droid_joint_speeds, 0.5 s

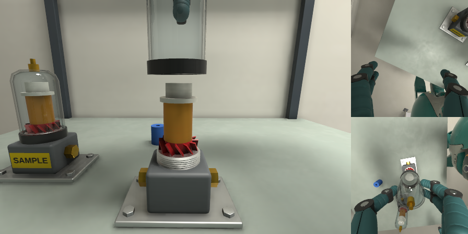R joints 139 69 -76 125 -56 91 119, 341 -110 211, 1 0 -100, -85 52 0, 45, tips 0 -31 145, 12 31 146, -12 32 146. L joints 121 89 -71 132 -65 92 -18, 361 222 153, 0 0 -100, 0 -100 0, 126, tips 0 75 145, 12 -74 147, -12 -74 147. Torso joints 403. Base. Head -24 12. Camera 184 -38 134, 89 -40 -21, -41 -91 0

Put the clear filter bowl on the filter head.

[-0.23, -0.03, -0.11, 0.21, -0.30, -0.22, 0.11, 0.76, 0.000, 0.000, 0.000, 0.000, 0.000, 0.000, 0.000, 0.000, 0.000, 0.00, 0.00, 0.00, 0.00, 0.00, 0.00, 0.00, 0.00, 0.000, 0.000, 0.000, 0.000, 0.000, 0.000, 0.000, 0.000, 0.000, 0.000, 0.000, 0.000, 0.000, 0.00, 0.00]
